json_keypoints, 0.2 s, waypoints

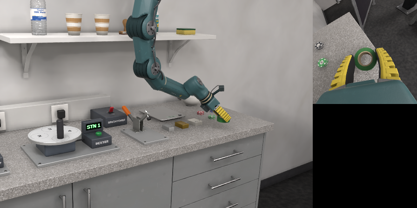R -387 -194 68, -71 -16 -69, -21 98 0, 57. Base. Camera 82 1377 545, -9 -96 -25, -100 8 3
{"arm": {"points": [-302.2, -175.8, 151.3, -378.6, -232.2, 68.3, -395.1, -156.8, 68.2]}, "base": [0.0, 0.0, 0.000]}

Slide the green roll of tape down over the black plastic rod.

{"arm": {"points": [-299.4, -177.9, 152.6, -376.4, -230.1, 69.7, -391.4, -164.4, 69.6]}, "base": [-0.1, -0.1, 0.000]}
